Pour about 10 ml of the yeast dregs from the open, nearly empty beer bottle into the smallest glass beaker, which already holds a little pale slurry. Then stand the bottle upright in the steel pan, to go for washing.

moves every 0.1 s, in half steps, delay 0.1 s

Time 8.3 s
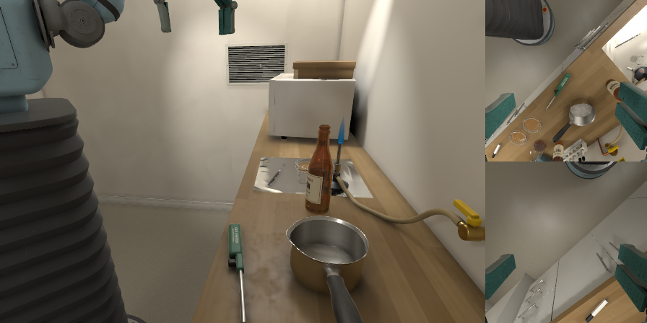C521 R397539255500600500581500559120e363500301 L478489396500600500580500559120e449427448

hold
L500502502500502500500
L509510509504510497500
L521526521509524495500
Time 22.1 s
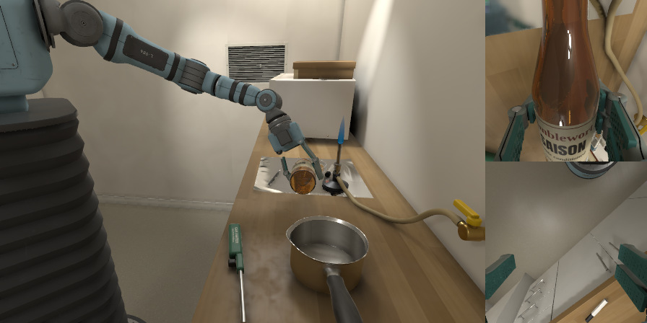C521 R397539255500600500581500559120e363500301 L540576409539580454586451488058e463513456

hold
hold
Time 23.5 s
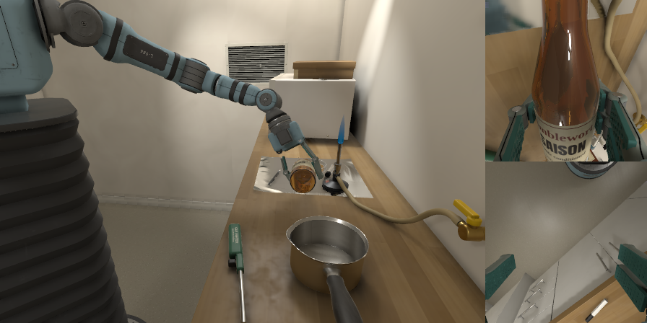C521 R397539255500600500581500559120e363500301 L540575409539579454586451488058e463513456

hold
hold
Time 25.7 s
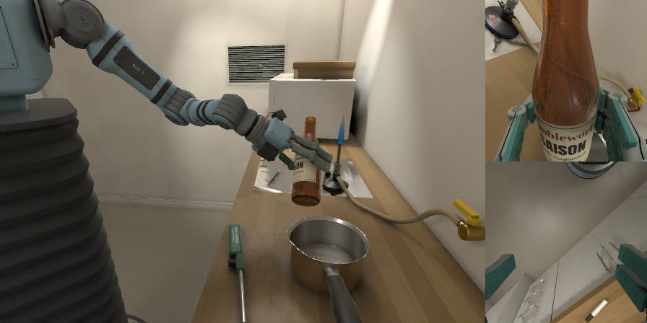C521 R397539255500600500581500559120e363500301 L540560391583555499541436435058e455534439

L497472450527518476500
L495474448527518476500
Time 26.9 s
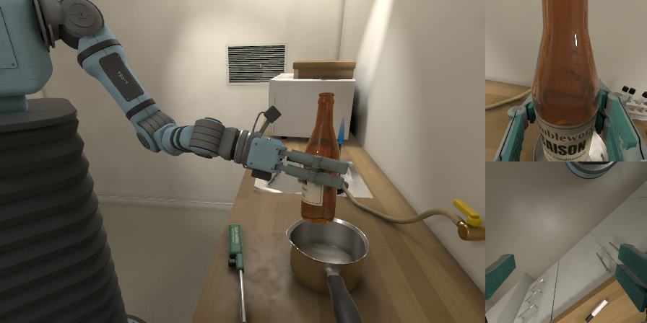C521 R397539255500600500581500559120e363500301 L539548358596522482485482403058e445544414

L495504466521518493500
L497506478514514496500
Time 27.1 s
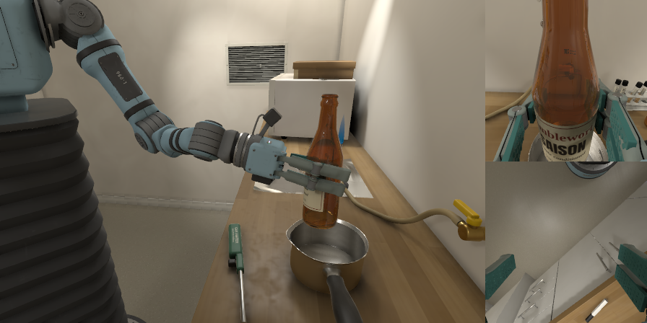C521 R397539255500600500581500559120e363500301 L538548353595520477477493403058e444544412

L497504490
L498502498
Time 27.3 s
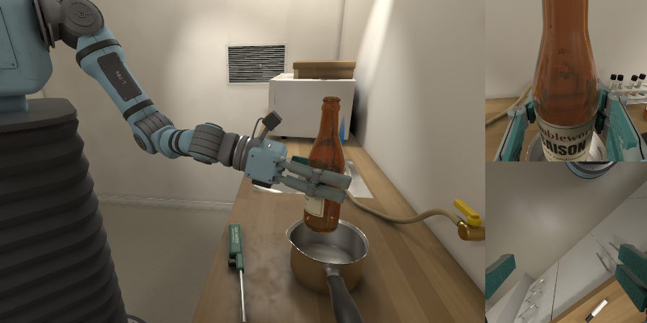C521 R397539255500600500581500559120e363500301 L538549350594520473473499404058e444544411

hold
hold
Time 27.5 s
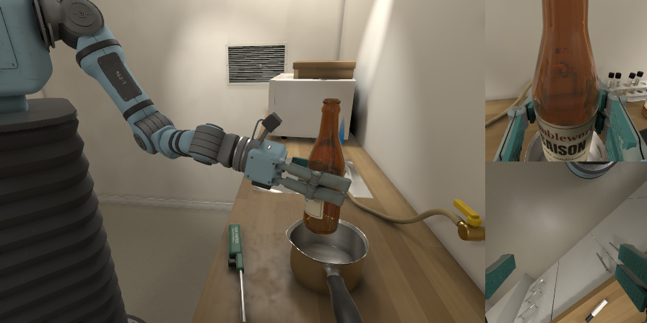C521 R397539255500600500581500559120e363500301 L538549350594520472471500404058e444544411

hold
L498498500502500500500
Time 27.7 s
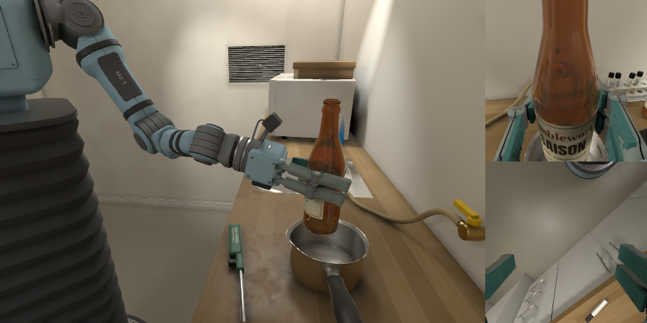C521 R397539255500600500581500559120e363500301 L538549350594520472471499404058e444544412

hold
hold
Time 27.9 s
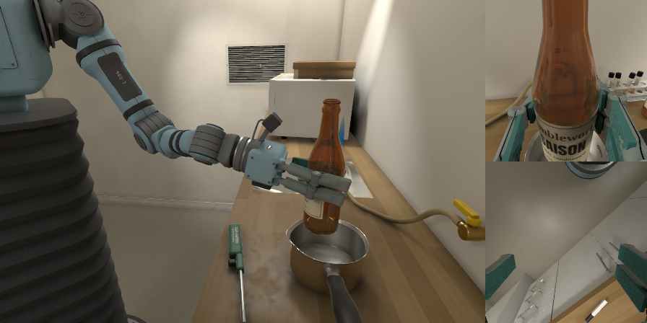C521 R397539255500600500581500559120e363500301 L538549350594520472471500404058e444544412

hold
hold
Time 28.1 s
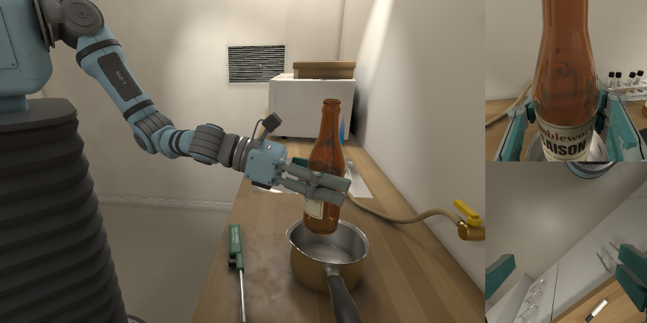C521 R397539255500600500581500559120e363500301 L538549350594520472471500404058e444544411

hold
hold
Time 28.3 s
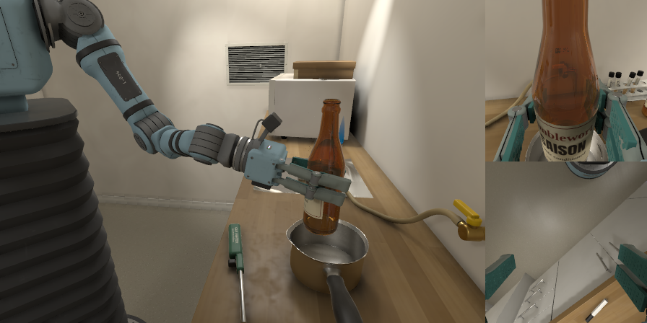C521 R397539255500600500581500559120e363500301 L538549350594521472471500404058e444544411

hold
L500500500
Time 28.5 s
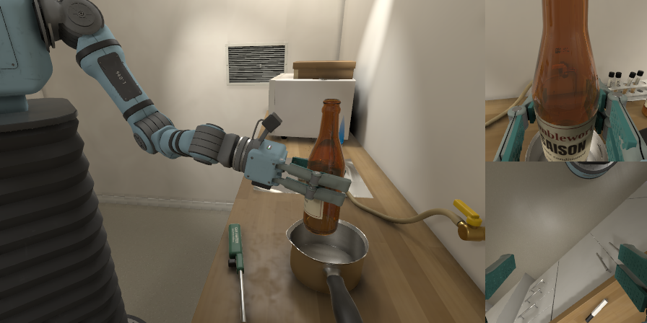C521 R397539255500600500581500559120e363500301 L538549350594521472471500404058e444544411

L500512500
L498526500
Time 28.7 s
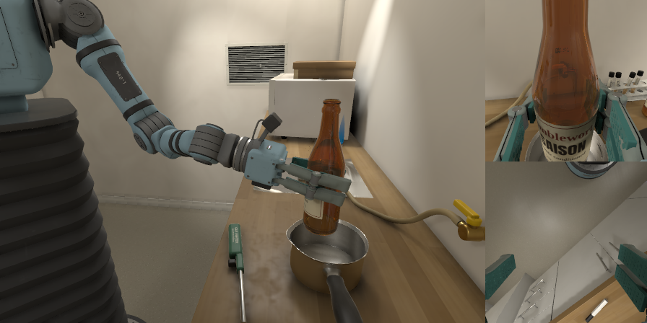C521 R397539255500600500581500559120e363500301 L538549350594521472471500404058e444544411

L498542502
L498550500
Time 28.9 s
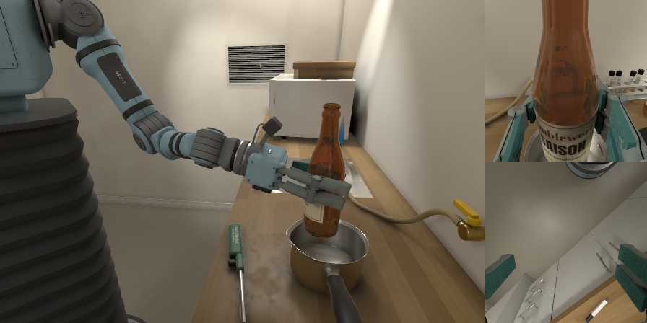C521 R397539255500600500581500559120e363500301 L538552350594520472471500404058e444544411

L498548500500500502500
L498542500
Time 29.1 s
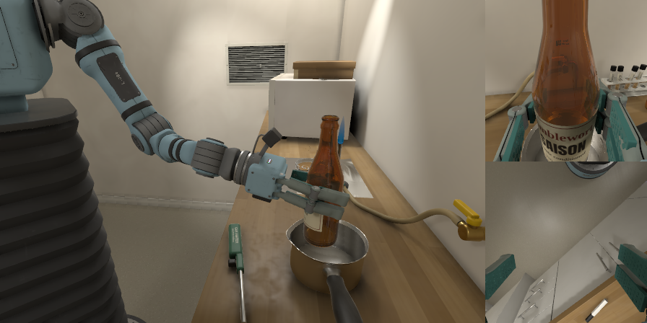C521 R397539255500600500581500559120e363500301 L538556350594520472471500404058e443544411

L498534502
L498528500
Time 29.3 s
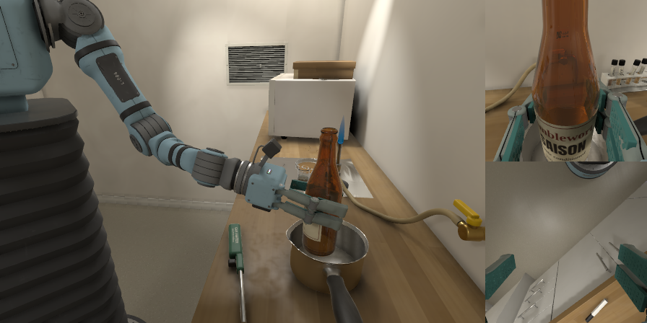C521 R397539255500600500581500559120e363500301 L538562350594520472472500404058e442545410

L498528500
L498528500
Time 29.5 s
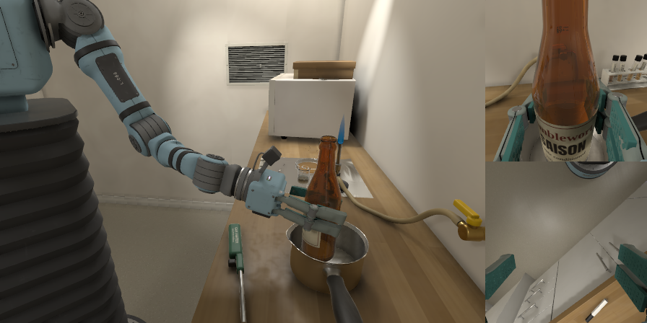C521 R397539255500600500581500559120e363500301 L538565350594521472472500404058e442545409

L498526500
L498520500
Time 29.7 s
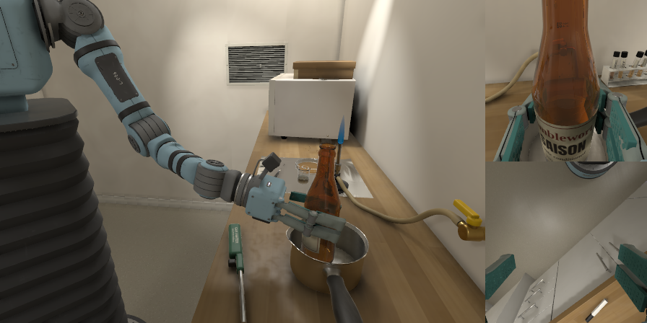C521 R397539255500600500581500559120e363500301 L538568350594520472472500404058e442545408

L498512500
hold
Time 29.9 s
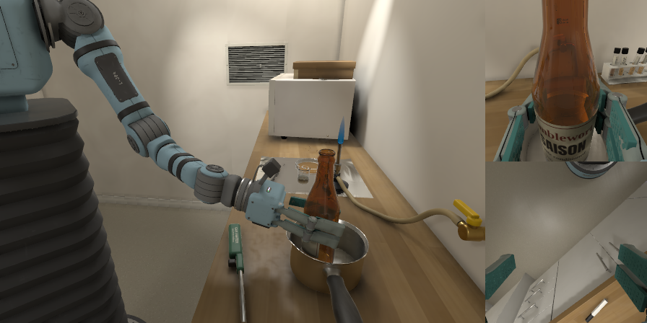C521 R397539255500600500581500559120e363500301 L538570350594521472472500404058e442544407

hold
hold
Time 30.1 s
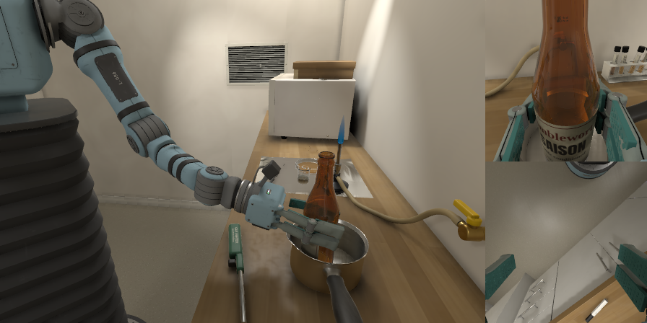C521 R397539255500600500581500559120e363500301 L538571350594521472472500404058e442544407

L500500500500500500538
hold
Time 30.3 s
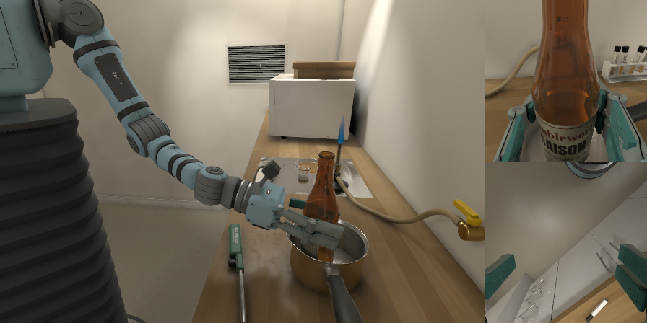C521 R397539255500600500581500559120e363500301 L538571350594521472472500404058e442544407

hold
hold
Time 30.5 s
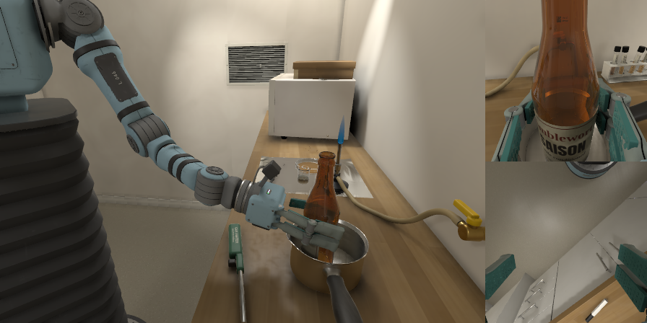C521 R397539255500600500581500559120e363500301 L538571350594521472472500404070e442544407

hold
hold
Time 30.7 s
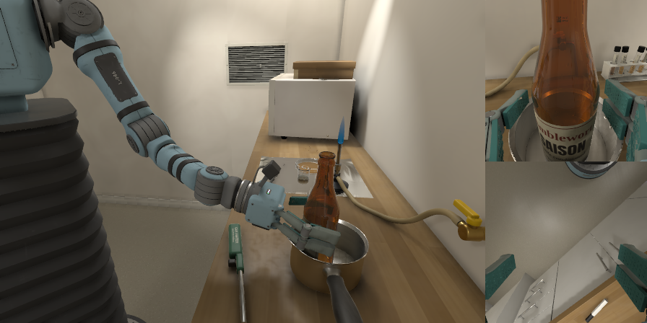C521 R397539255500600500581500559120e363500301 L538571350594521472472500404096e442544407

L494496503
L483490506
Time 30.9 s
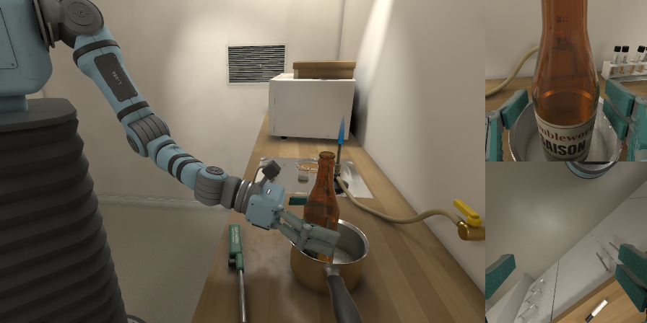C521 R397539255500600500581500559120e363500301 L538571350594521472472500404096e442544407

L467482510
L453472514
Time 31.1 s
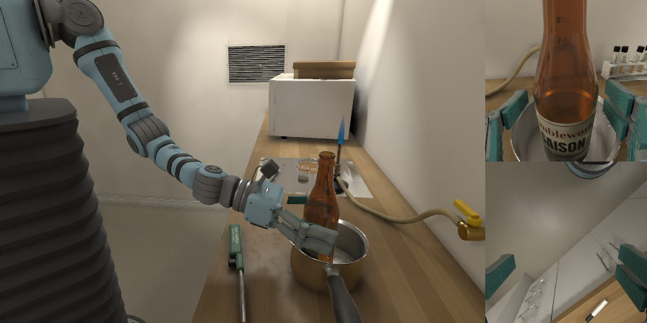C521 R397539255500600500581500559120e363500301 L537570350594521472472500404096e441545408

L442460518
L436450521
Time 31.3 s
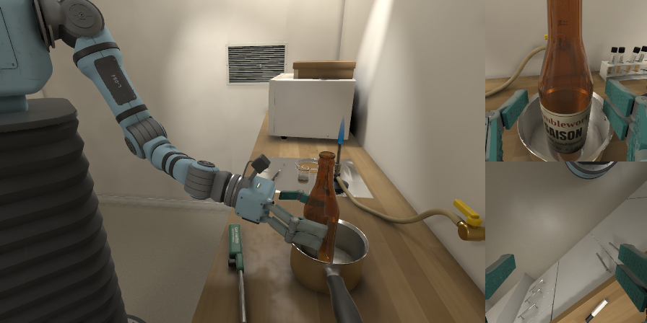C521 R397539255500600500581500559120e363500301 L532568352594522472471500404096e437548412

L436446521
L444450518
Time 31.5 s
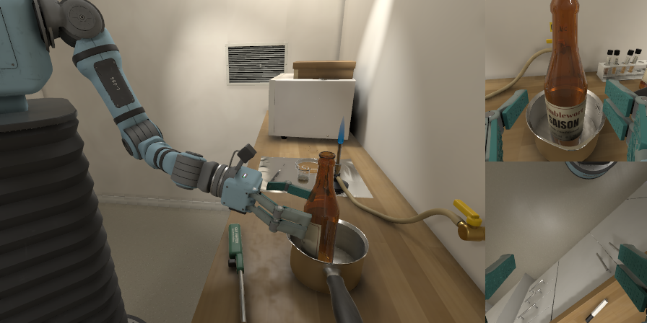C521 R397539255500600500581500559120e363500301 L525563354593522472471500404096e433550417

L459458512
L473468508
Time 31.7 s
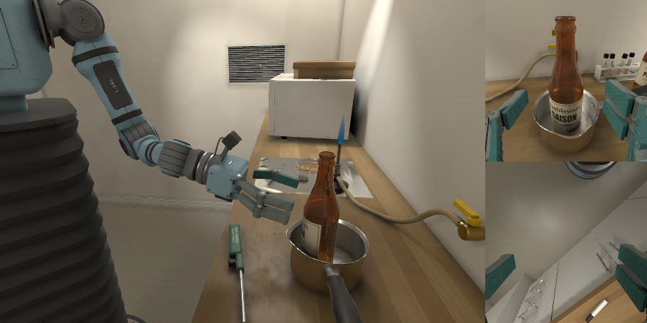C521 R397539255500600500581500559120e363500301 L519558356593522472471500404096e430551420

L486480504
L494490503
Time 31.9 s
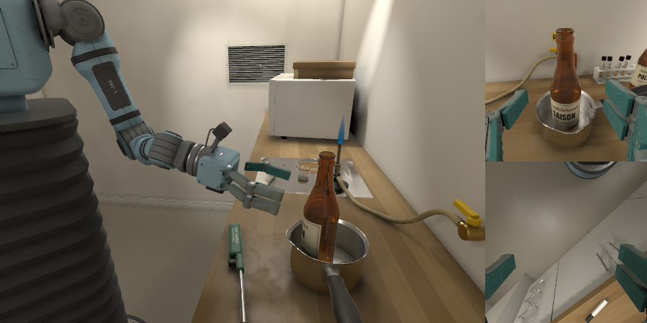C521 R397539255500600500581500559120e363500301 L516554357593522472471500404096e428552422

hold
hold
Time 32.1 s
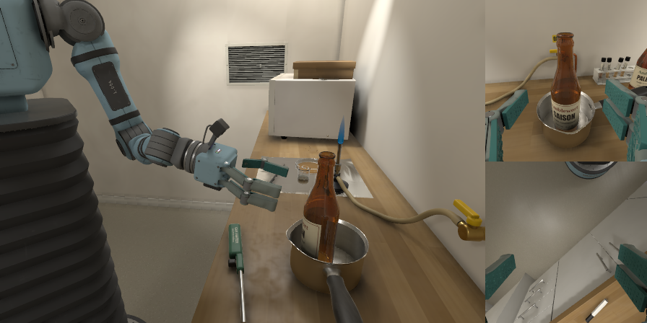C521 R397539255500600500581500559120e363500301 L515553357594522472471500404096e427552422

L500500500
hold
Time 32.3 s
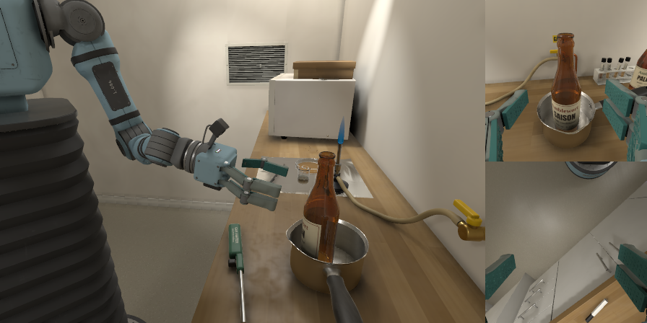C521 R397539255500600500581500559120e363500301 L515553357594521472471500404096e427552422

hold
L500500500
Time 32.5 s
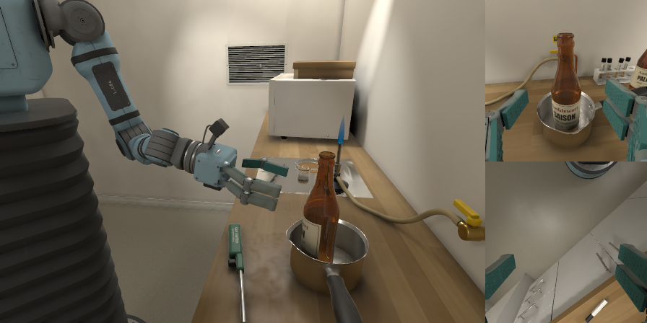C521 R397539255500600500581500559120e363500301 L515553357594521472472500404096e427552422

hold
L502500500
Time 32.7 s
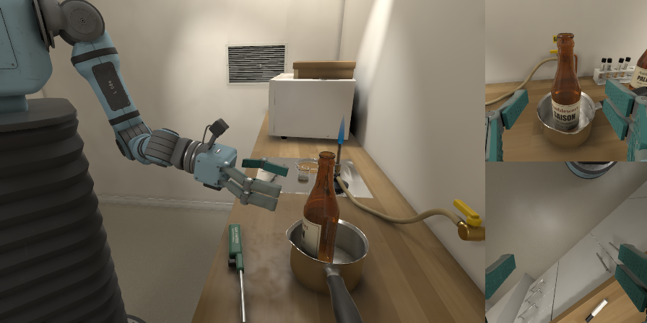C521 R397539255500600500581500559120e363500301 L515553357594521472472500404096e427552422

hold
L500500500
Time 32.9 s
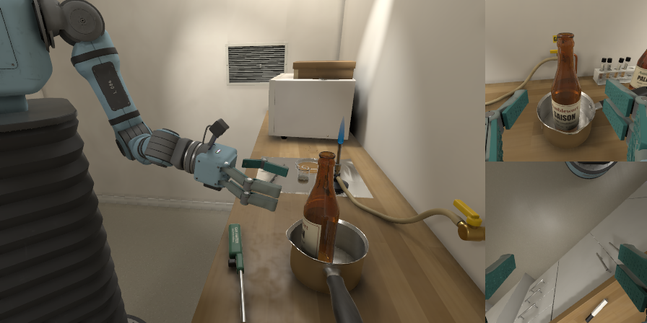C521 R397539255500600500581500559120e363500301 L515553357594521472472500404096e427552422

hold
hold
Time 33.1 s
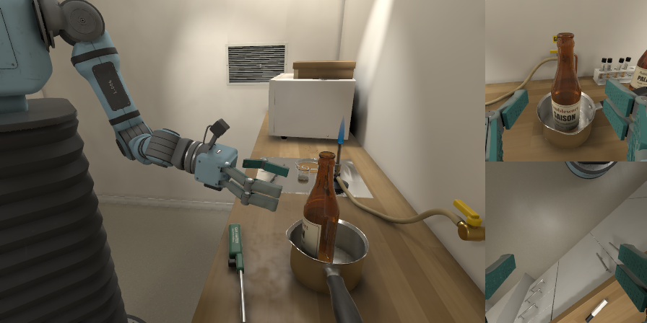C521 R397539255500600500581500559120e363500301 L515553357594521472472500404096e427552422

hold
hold
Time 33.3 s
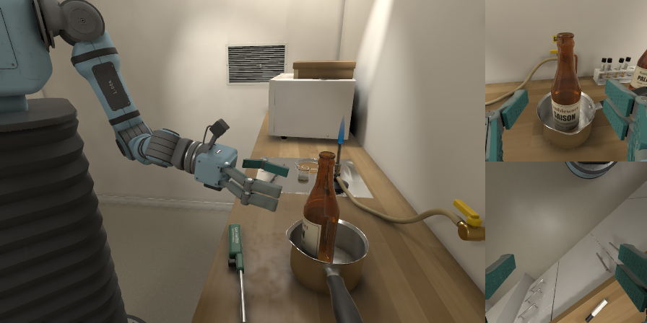C521 R397539255500600500581500559120e363500301 L515553357594521472472500404096e427552422

hold
hold
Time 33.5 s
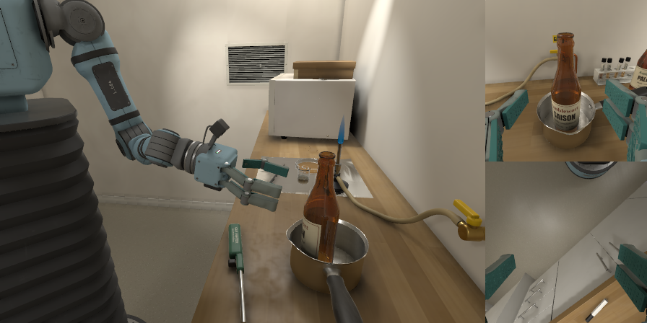C521 R397539255500600500581500559120e363500301 L515553357594521472472500404096e427552422

hold
hold
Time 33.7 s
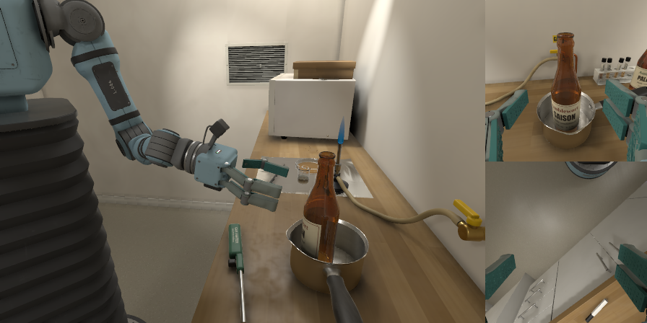C521 R397539255500600500581500559120e363500301 L515553357594521472472500404096e427552422

hold
hold
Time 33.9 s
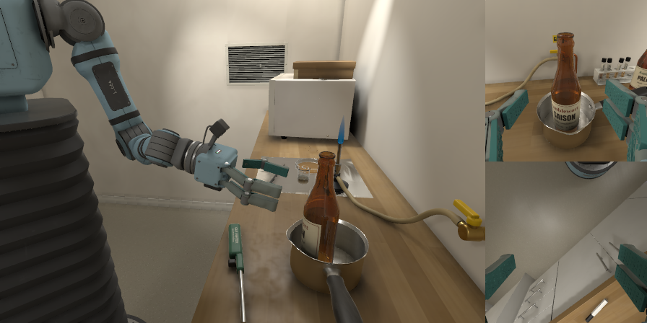C521 R397539255500600500581500559120e363500301 L515553357594521472472500404096e427552422

hold
hold
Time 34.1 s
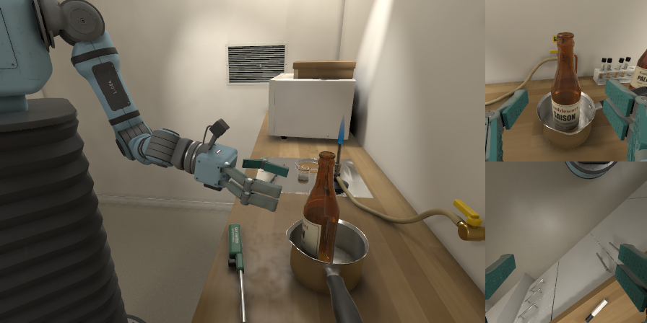C521 R397539255500600500581500559120e363500301 L515553357594521472472500404096e427552422

hold
hold
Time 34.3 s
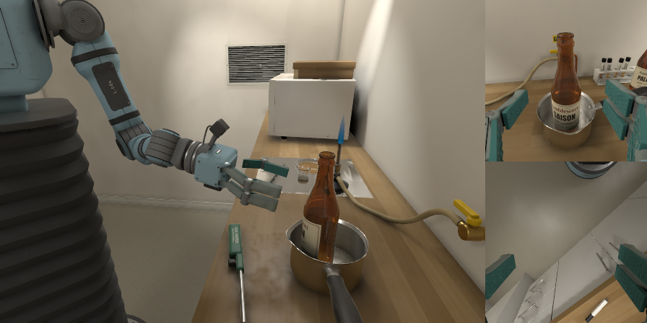C521 R397539255500600500581500559120e363500301 L515553357594521472472500404096e427552422

done
